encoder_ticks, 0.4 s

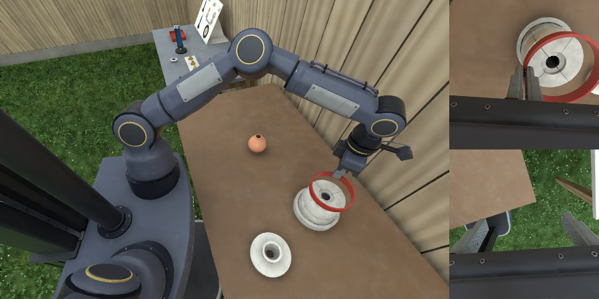R joints 19 8 -6 98 -19 66 -19, 375 -425 255, 0 0 -100, 0 -100 0, 110. L joints -3 62 27 54 -43 79 -4, 619 75 163, -1 -1 -100, -58 -82 2, 4. Torso joints 585. Base. Camera 265 -208 681, 4 61 -79, 100 -8 -2
2267,2135,1975,3168,1834,2800,1831,110,2012,2756,2358,2663,1558,2943,2006,4,585,0,0,2048

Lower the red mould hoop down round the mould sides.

2268,2136,1975,3168,1834,2800,1830,110,2017,2768,2355,2665,1557,2928,2005,0,585,0,0,2048
